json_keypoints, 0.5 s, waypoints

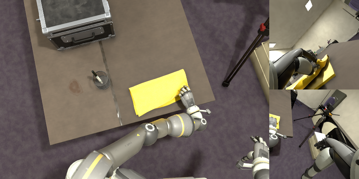R 632 -305 254, 0 0 -100, 100 0 0, 81, tips 13 -10 103, 18 89 104, 3 89 105, -11 90 102, -24 88 86. L 785 18 29, 45 56 -70, -44 -55 -71, 0, tips 20 -39 102, 23 -52 107, 3 -37 100, -8 -36 47, -18 -35 43. Camera 451 115 1181, 17 11 -98, 50 -87 -1
{"right": {"points": [631.8, -304.9, 373.6, 581.6, -305.0, 253.6, 682.2, -305.0, 253.6], "thumb": [12.5, -10.3, 103.3], "index": [17.7, 89.0, 104.3], "middle": [3.3, 89.5, 105.3], "ring": [-10.5, 89.9, 102.2], "little": [-23.7, 87.8, 85.8]}, "left": {"points": [731.7, -48.4, 112.7, 780.7, 12.9, 21.4, 789.5, 23.9, 35.7], "thumb": [20.5, -38.9, 102.3], "index": [22.6, -52.0, 106.6], "middle": [3.4, -36.6, 100.4], "ring": [-8.5, -35.7, 47.0], "little": [-18.1, -35.2, 42.8]}}

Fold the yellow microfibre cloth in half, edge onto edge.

{"right": {"points": [631.9, -305.2, 373.3, 581.6, -305.2, 253.3, 682.2, -305.3, 253.3]}, "left": {"points": [735.8, -43.6, 119.7, 782.0, 14.0, 23.7, 796.4, 32.2, 47.2], "thumb": [11.0, -23.7, 104.6], "index": [19.8, -53.1, 104.6], "middle": [5.6, -55.1, 105.4], "ring": [-8.4, -34.3, 55.4], "little": [-17.7, -33.2, 48.4]}}
